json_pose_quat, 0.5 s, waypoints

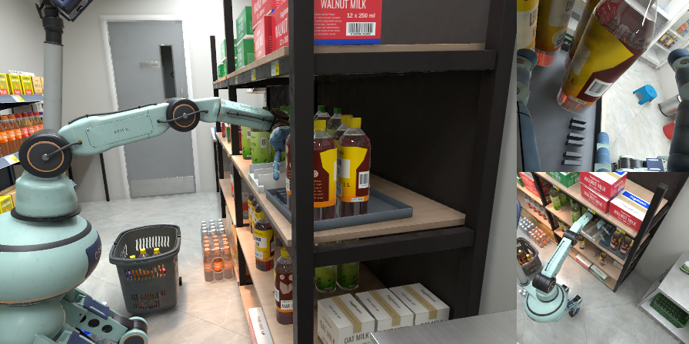R 626 -93 1018, -14 -94 -30, -99 15 0, 142, tips 0 -82 147, 71 41 147, -71 41 147. Base. Camera 292 -1009 1204, 24 94 -24, 97 -26 -4
{"arm": {"position": [0.626, -0.093, 1.018], "rotation": [0.448, 0.527, -0.611, 0.384], "gripper": 0.142, "thumb": [0.000, -0.082, 0.147], "index": [0.071, 0.041, 0.147], "middle": [-0.071, 0.041, 0.147]}, "base": [0.000, 0.000, 0.000]}

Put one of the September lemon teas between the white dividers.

{"arm": {"position": [0.612, -0.167, 1.018], "rotation": [0.447, 0.528, -0.611, 0.384], "thumb": [0.000, -0.083, 0.147]}}
